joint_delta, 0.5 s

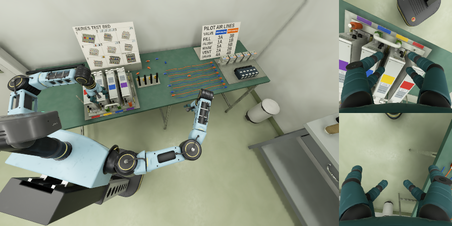R joints 85 68 -78 69 89 -100 -42, 489 -494 168, -6 7 -100, 74 68 0, 112, tips 19 -74 128, 19 73 128, -19 25 130, -19 -25 130. L joints 86 44 -76 116 91 -100 36, 414 131 191, 1 -1 -100, -81 58 -2, 48, tips 19 32 131, 19 -32 131, -19 -32 131, -19 32 131. Torso joints 727. Base. Camera 67 -362 966, 43 3 -90, 25 -96 9

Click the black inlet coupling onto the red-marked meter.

R500500500500499500500500 L461825549655544511531499t500499500i500500500m500500500r500500500 B500500500
